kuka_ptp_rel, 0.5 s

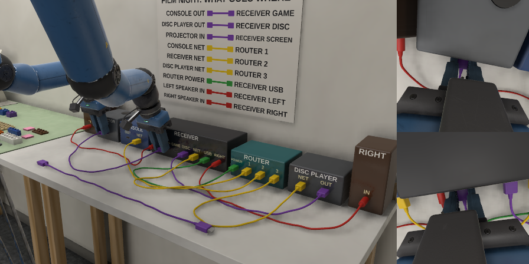R joints -29 28 57 -10 -67 32, 606 41 40, 35 1 -94, 1 -100 -1, 19. L joints 12 20 71 2 -75 -10, 607 318 43, 27 2 -96, 3 -100 -1, 19. Torso joints 682. Base. Camera -218 -733 426, 76 58 -29, 61 -79 0

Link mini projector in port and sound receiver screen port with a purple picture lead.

R: PTP_REL {A1 -0.30, A2 -0.71, A3 1.28, A4 -0.39, A5 -0.01, A6 0.18}
R: GRIP(33.9)
L: PTP_REL {A1 0.04, A2 -0.10, A3 0.26, A4 -0.01, A5 -0.25, A6 -0.07}
L: GRIP(34.3)
